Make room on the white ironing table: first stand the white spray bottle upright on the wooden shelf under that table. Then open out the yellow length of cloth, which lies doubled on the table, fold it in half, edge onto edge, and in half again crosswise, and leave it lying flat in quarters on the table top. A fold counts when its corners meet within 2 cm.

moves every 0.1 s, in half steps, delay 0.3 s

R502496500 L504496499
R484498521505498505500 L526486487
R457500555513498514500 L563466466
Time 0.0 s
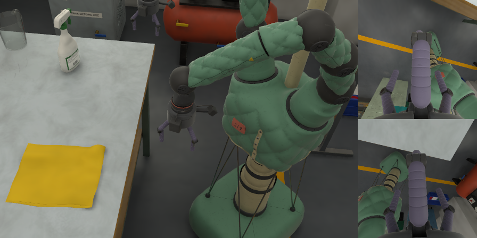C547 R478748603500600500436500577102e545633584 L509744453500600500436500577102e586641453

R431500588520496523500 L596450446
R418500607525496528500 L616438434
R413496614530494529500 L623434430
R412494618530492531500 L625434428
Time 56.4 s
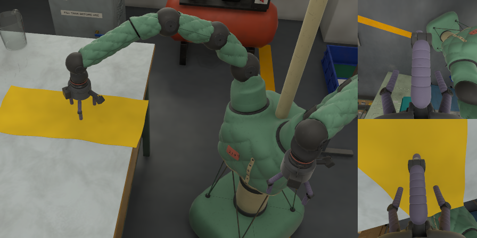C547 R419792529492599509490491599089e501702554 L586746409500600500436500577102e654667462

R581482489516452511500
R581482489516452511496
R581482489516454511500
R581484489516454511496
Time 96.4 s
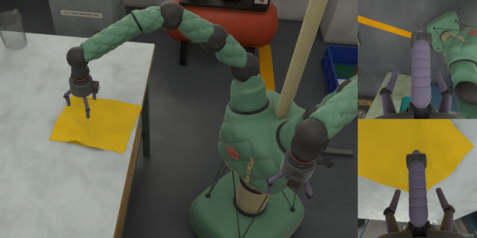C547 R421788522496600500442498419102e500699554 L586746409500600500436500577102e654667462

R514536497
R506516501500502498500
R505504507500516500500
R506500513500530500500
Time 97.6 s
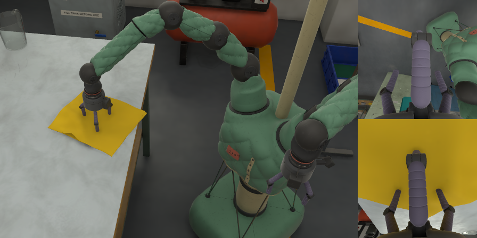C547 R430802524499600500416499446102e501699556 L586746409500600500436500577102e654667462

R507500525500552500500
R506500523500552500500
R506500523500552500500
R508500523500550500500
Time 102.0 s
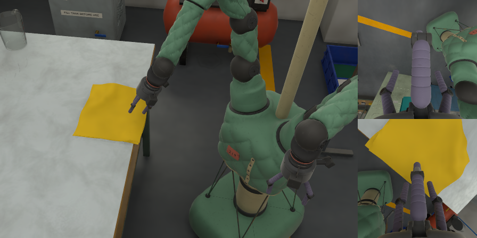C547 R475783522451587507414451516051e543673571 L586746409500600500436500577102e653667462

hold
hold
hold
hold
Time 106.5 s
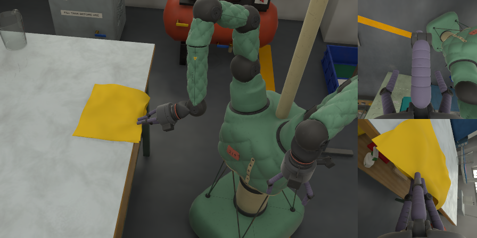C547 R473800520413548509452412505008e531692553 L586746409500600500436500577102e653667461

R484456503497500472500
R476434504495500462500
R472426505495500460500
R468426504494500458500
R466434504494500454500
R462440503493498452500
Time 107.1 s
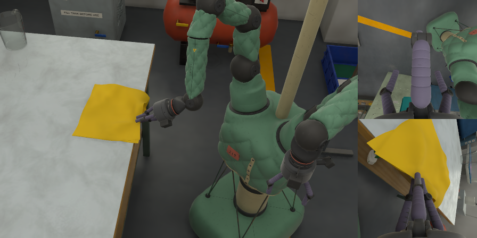C547 R470793520422561509439421506007e537683561 L586746409500600500436500577102e653667462

R460446503493498452500
R458450504493498452500
R456454502493500452500
R452460503493500452500
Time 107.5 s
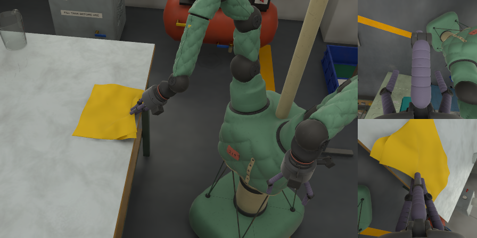C547 R465784521437577507423436508007e540676568 L586746409500600500436500577102e653667462

R450464503493500452500
R448470504493498452500
R446474504493498452500
R444480504493498452500
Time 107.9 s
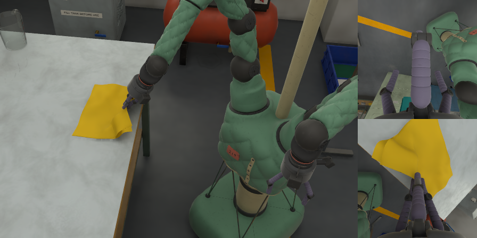C547 R457777522461592505409460510007e535673568 L586746409500600500436500577102e654667462

R442486505493498452500
R440490505493500452500
R442492505494500454500
R458494504496500466500
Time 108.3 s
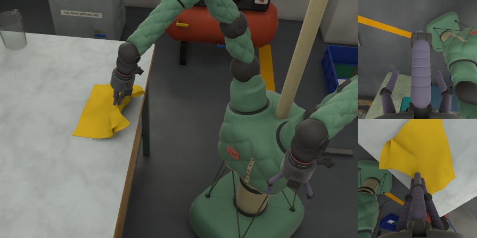C547 R449774523482598502402482510007e524678564 L586746409500600500436500577102e654667462

hold
hold
hold
hold
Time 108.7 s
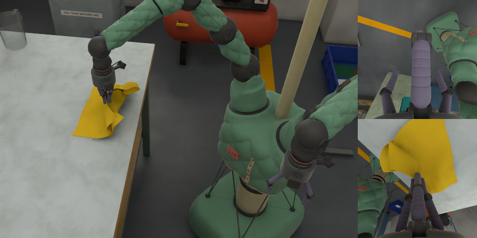C547 R440774523506600499401506510007e512686560 L586746409500600500436500577102e654667462

hold
hold
hold
hold
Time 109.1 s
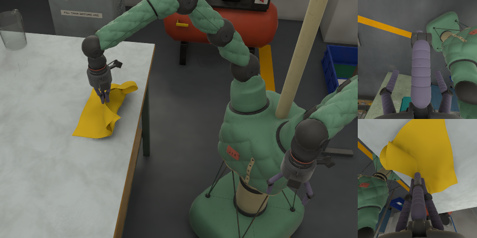C547 R440773523506600499401506510007e512686559 L586746409500600500436500577102e654667462

hold
R476504502497500484500
R452512505497500470500
R430524509495500460500
R426534508497498460500
R428544509496498466500
R434552508498500476500
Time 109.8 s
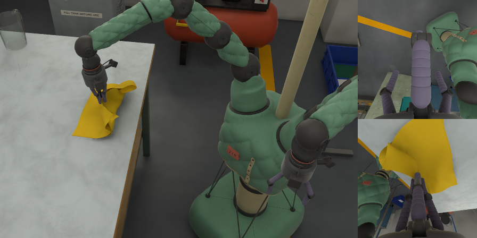C547 R432776524520598498403521510007e503695556 L586746409500600500436500577102e654667462

R445562508498500490500
R456568506501500504500
R469568506500500510500
R478562502502500512500
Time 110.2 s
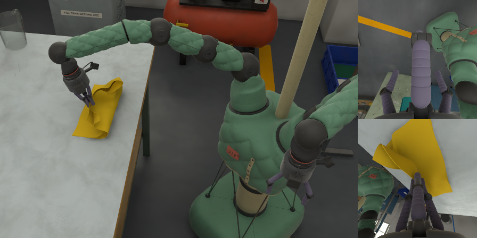C547 R423783525532595497406533510007e488719548 L586746409500600500436500577102e654667462

R488544502
R494524501501500504500
hold
hold
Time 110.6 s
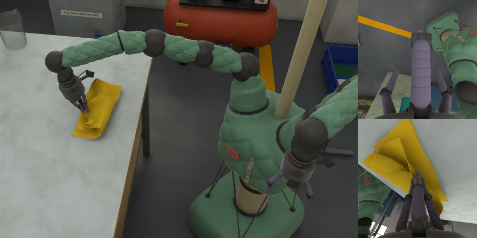C547 R418793525528596498404528510007e486725548 L586746409500600500436500577102e654667462

R502500500
hold
hold
hold
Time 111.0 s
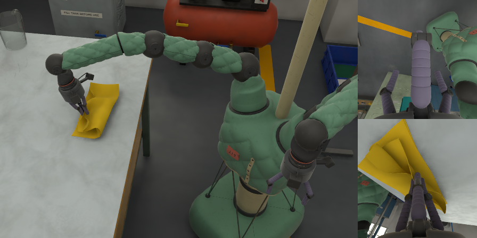C547 R418794525528596497404528510007e486725548 L586746409500600500436500577102e654667462

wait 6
R496502501501500504500
R488508502
R482512503501500506500
R480514504501500506500
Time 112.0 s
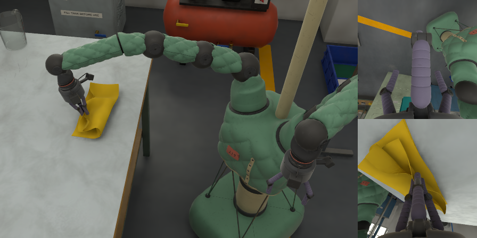C547 R418794525527596497404527510007e486725548 L586746409500600500436500577102e654667462

R484514503
R490514502501500504500
hold
R498510502
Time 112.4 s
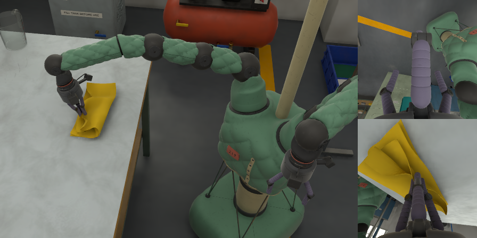C547 R415795525525597498404525510007e485729547 L586746409500600500436500577102e654667462

hold
hold
hold
hold
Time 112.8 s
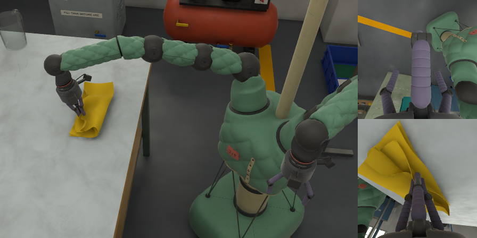C547 R414795526524597497404524510007e484730547 L586746409500600500436500577102e654667462

hold
hold
R502508502500500502522
R502504502
R502500502
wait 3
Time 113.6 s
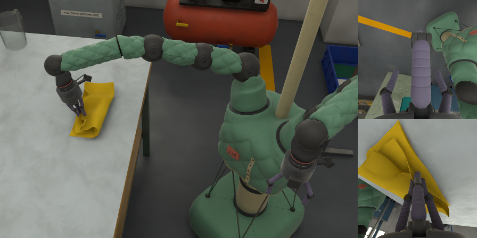C547 R414797526524597497404524510029e484729547 L586746409500600500436500577102e654667462

R502492500
R492480501501500506500
R480460504502500512500
R476430504503500514500
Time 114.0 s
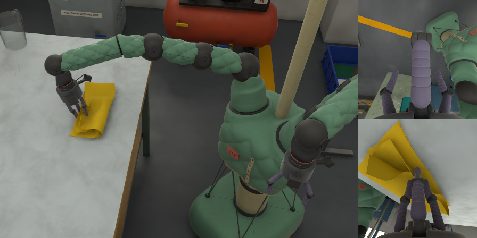C547 R414796526524597497403524510029e485728547 L586746409500600500436500577102e654667462

R480406504503500514515
R500404500501500514500
R520410496501500518500
R538418497502500520532
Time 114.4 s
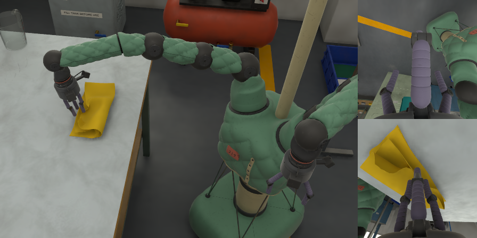C547 R410786526517599498402517510029e485726546 L586746409500600500436500577102e654667462

R554416496502500524500
R568410494503500526500
R568416494503500526500
R552440494
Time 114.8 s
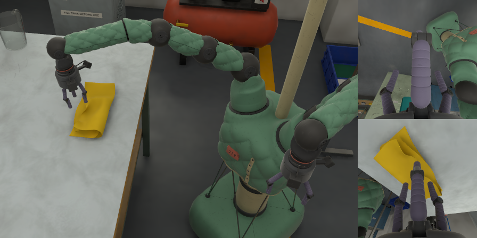C547 R415773526506600499401506510061e494708551 L586746409500600500436500577102e654667462

R530468498
hold
hold
hold
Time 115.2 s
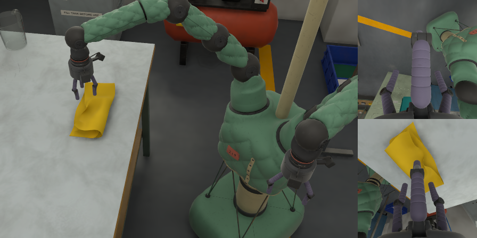C547 R423765525496600500401496510061e506692556 L586746409500600500436500577102e654667462

hold
hold
R502496500
R502494500
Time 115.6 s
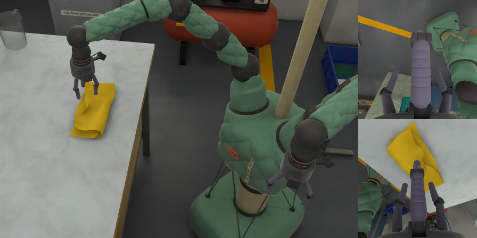C547 R423764525497600500401497510061e506691556 L586746409500600500436500577102e654667462

R502494498
hold
hold
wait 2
R508500543500504500510
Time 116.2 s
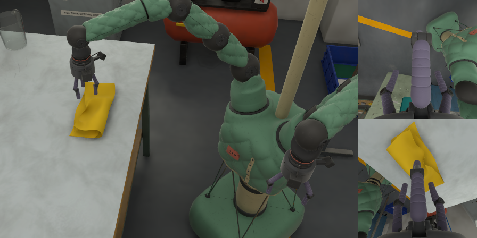C547 R423764524497600500401497510061e506691556 L586746409500600500436500577102e654667462

R514506585500510500520
R519510623500514498500
R521512634500516498530
R521512636499516496500
R519510637499516496529
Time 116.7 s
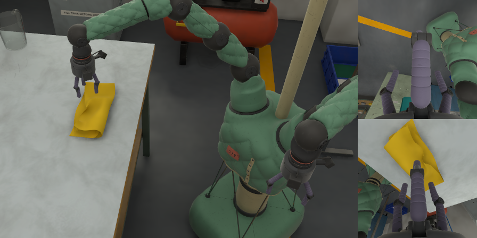C547 R424765534497600501401497514062e508689561 L586746409500600500436500577102e654667462

R521510638499516496500
R520510632500514498500
R516506597500510498500
R511502557
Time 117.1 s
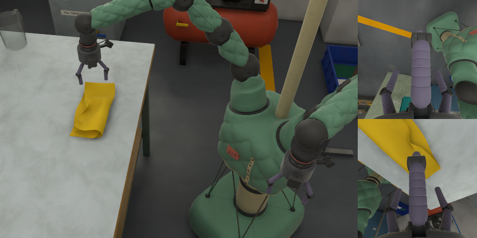C547 R426767553499600500402499522102e512687570 L586746409500600500436500577102e654667462

hold
R503496506502502500500
hold
hold
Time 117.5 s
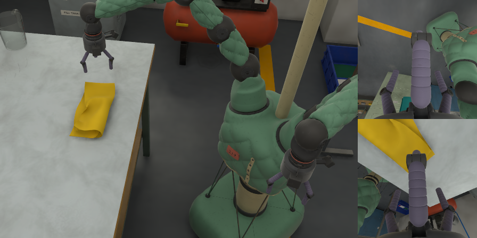C547 R428769567500600499404500527102e513687575 L586746409500600500436500577102e654667462

hold
R501510459500494500491
R499524417500488500481
R498536380500482500500
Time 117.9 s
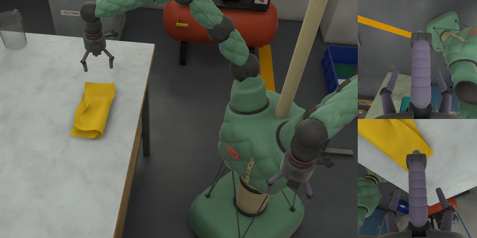C547 R428769568500600500404500527102e513687575 L586746409500600500436500577102e654667462

R498540366500480500475
R497542362500480502500
R498544366500482502500
R497550385498484502500
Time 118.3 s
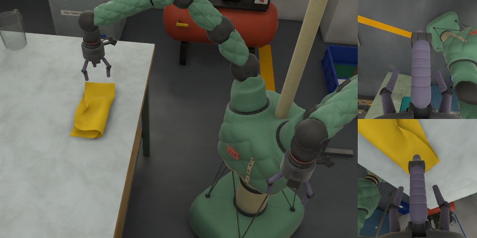C547 R428775550500600500402500519074e510689569 L586746409500600500436500577102e654667462

R497556407498490500500
R494560436498494500500
R492560459
R488554478
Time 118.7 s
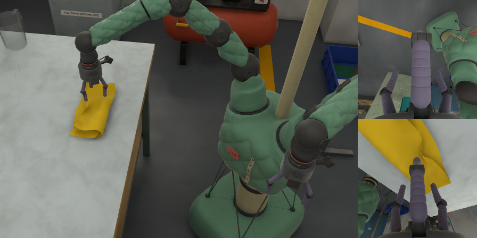C547 R427782534500600501401500511074e506693561 L586746409500600500436500577102e654667462

R484544491500500500505
R482536499
R482532503500500500509
R484530503
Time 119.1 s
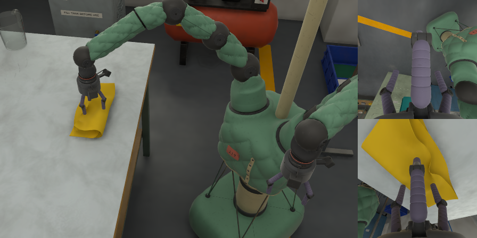C547 R425792529500600500401500510074e501698558 L586746409500600500436500577102e654667462

R486530503500500502505
R488530500
R488528500
R492520501
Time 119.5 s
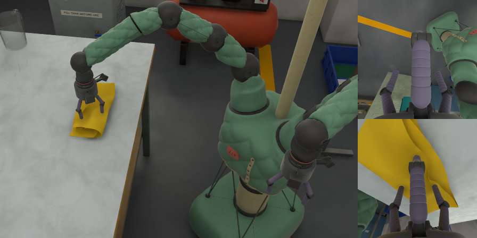C547 R422797529500600500401500510087e498702557 L586746409500600500436500577102e654667462

hold
hold
hold
R500500502500500500500
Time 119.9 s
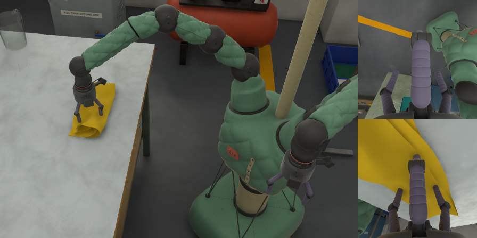C547 R420800529500600500401500510087e496704556 L586746409500600500436500577102e654667462

hold
hold
hold
hold
hold
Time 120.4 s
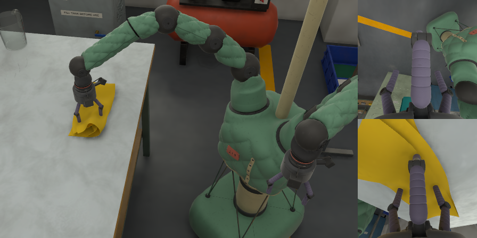C547 R420800529500600500401500510087e496705557 L586746409500600500436500577102e654667462

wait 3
R502478502
R502454500500500500492
R502418491
R505388483500500502490
R509368474
R511366470
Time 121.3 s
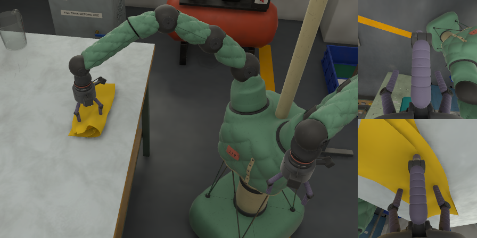C547 R420797529500600500401500510087e498703557 L586746409500600500436500577102e654667462

R510396478
hold
R505474495
hold
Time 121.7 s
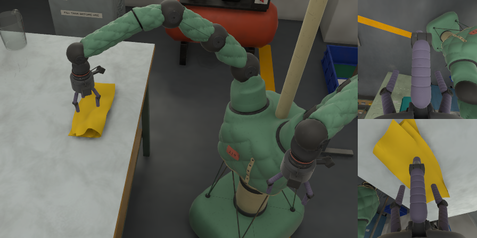C547 R421776525499600500401499510077e502696555 L586746409500600500436500577102e654667462

hold
hold
hold
hold
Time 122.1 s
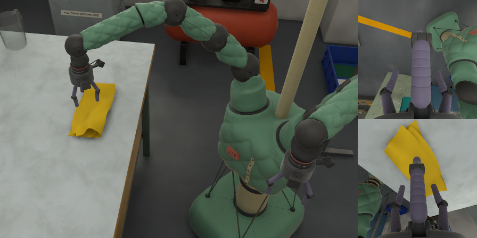C547 R422773524500600500401499510077e502696555 L586746409500600500436500577102e654667462

R506506491500484500496
R513514481500470500493
R519522472500458500500
R520524468500452500489
R522526467500450500500
R522526467500450500491
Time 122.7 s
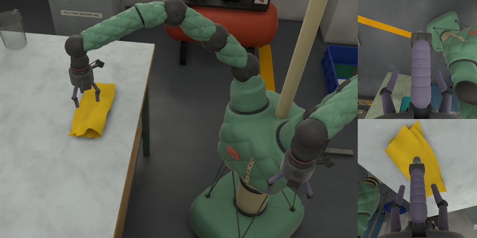C547 R422775523500600500400500501077e503696554 L586746409500600500436500577102e654667462

R520530468500452500500
R517532470500456500500
R512540475500468500500
R507548482
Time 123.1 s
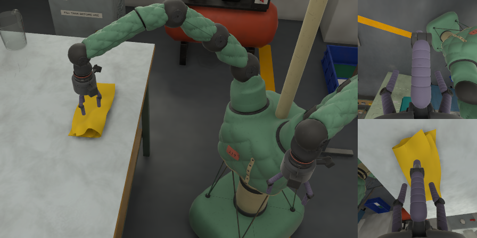C547 R426780517500600500404500472063e503696553 L586746409500600500436500577102e654667462

R498548490
R493542495
R487538498
R488536500498500500503
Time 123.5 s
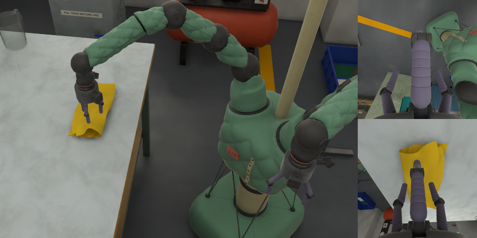C547 R427786514500600500409500459063e501698551 L586746409500600500436500577102e654667462

R490534502
R492534501500500500504
R492532501
R492530501
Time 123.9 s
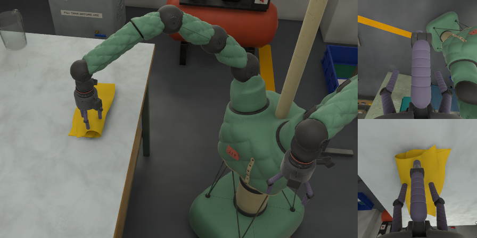C547 R425793513500600500409500459063e499701550 L586746409500600500436500577102e654667462

R494522501
hold
hold
hold
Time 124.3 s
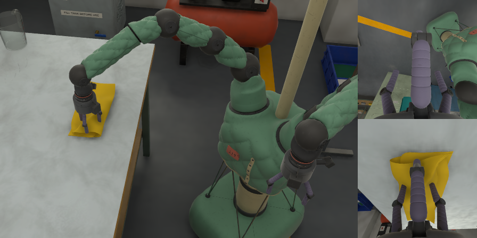C547 R424798513500600500409500459067e497705549 L586746409500600500436500577102e654667462

hold
hold
hold
hold
